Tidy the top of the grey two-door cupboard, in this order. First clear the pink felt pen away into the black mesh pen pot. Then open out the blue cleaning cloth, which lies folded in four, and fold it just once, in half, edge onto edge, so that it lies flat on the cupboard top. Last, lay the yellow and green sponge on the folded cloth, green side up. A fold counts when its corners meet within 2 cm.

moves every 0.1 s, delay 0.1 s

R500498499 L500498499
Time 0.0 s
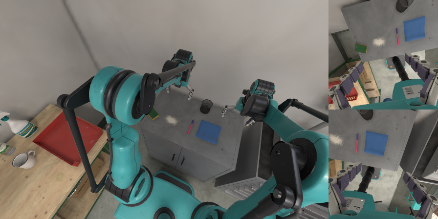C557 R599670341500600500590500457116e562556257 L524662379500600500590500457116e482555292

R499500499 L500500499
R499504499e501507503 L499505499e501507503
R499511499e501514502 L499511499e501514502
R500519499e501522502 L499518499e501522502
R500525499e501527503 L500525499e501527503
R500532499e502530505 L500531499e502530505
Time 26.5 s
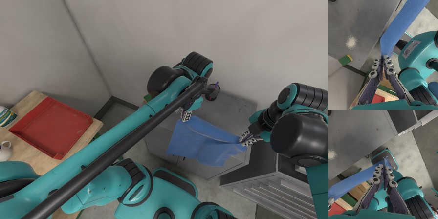C557 R578627296500600500533500406002e536555197 L524627322500600500533500405003e450553245

hold
hold
hold
hold
hold
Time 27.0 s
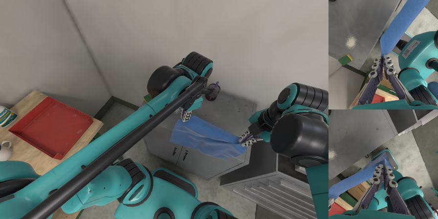C557 R578627296500600500533500406002e536555197 L524627322500600500533500406003e450553245

hold
hold
hold
hold
hold
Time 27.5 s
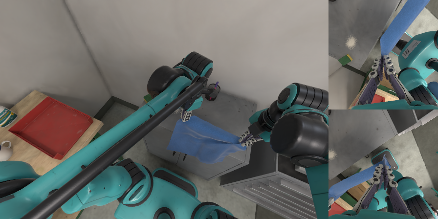C557 R578627296500600500533500406002e536555197 L524627322500600500533500406003e450553245

hold
hold
hold
hold
hold
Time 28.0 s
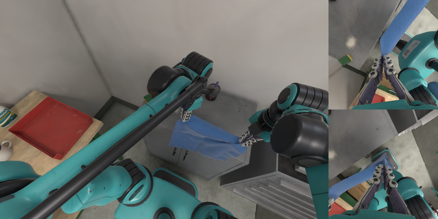C557 R578627296500600500533500406002e536555197 L524627322500600500533500406003e450553245

hold
hold
hold
hold
hold
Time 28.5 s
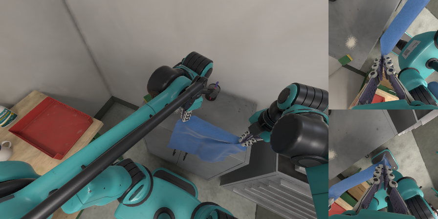C557 R578627296500600500533500406002e536555197 L524627322500600500533500406003e450553245

hold
hold
hold
hold
hold
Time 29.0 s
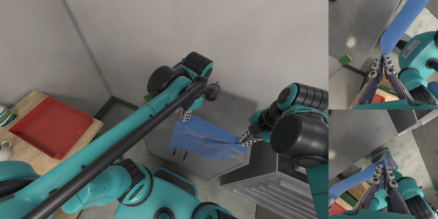C557 R578627296500600500533500406002e536555197 L524627322500600500533500406003e450553245

hold
hold
hold
hold
hold
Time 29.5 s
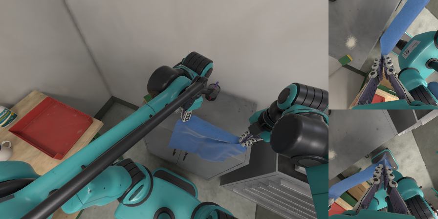C557 R578627296500600500533500406002e536555197 L524627322500600500533500406003e450553245

hold
hold
hold
hold
hold
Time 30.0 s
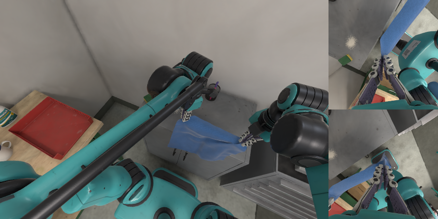C557 R578627296500600500533500406002e536555197 L524627322500600500533500406003e450553245

hold
R499519499 L499520499
R500540500 L499541500
R502556503 L501556503
R505558509 L504558509
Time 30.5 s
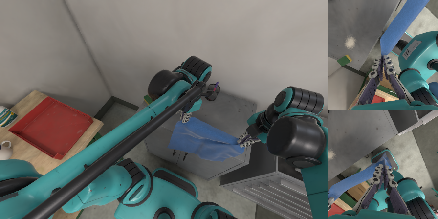C557 R578632296500600500533500406002e537554199 L524632322500600500533500406003e451553246

R511552522 L510551522
R518543536 L516543537
R524536548 L522536550
R528532555 L525533557
R529531558 L526531560
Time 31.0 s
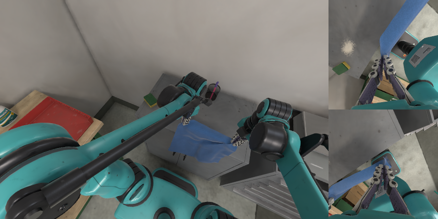C557 R582651304500600500533500406002e545550217 L527651330500600500533500406003e464549260

R529531558 L526531560
R529532558 L526532559
R529534557 L526534559
R529536557 L526536558
R528538556 L525538558
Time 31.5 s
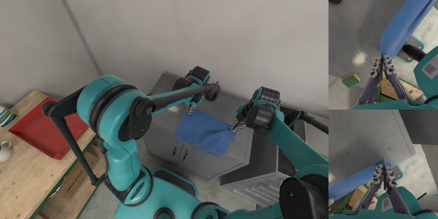C557 R593665326499600500533500406003e558552246 L538664353500600499533499405003e483553284

R528538556 L525538557
R528538555 L524538557
R528538555 L524538556
R527537552 L524536554
R524532546 L521532547
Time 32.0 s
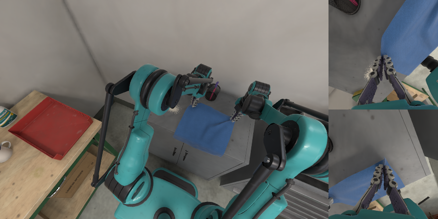C557 R605682351499600500533500406003e569565271 L550682378500600499533499405003e498566306

R520526537 L517526539
R515519529 L512520530
R512515523 L509515524
R511512519 L508512521
R510511517500500499521 L507511519501499500521
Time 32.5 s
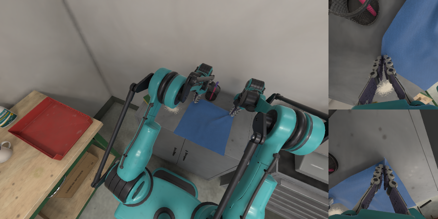C558 R613694366499600500533500406003e575578284 L557693393500600499533499405003e505580318

R511508513 L504507517
R510503509500500499540 L500503513501500500540
R510500506501500499526 L498500510501500500540
R509499503 L496499509501500500532
R510498503 L496498510
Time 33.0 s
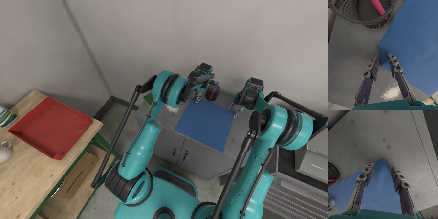C558 R617697371500600500533500406048e578584288 L558697400500600500533500406041e507585322

R509495503500499500500 L496495510
R507481501500498500500 L495482507500498500500
R504468496500496500500 L494468501500496500500
R498461488500493500500 L491461491500493500500
R492463479500490500500 L488463481500491500500
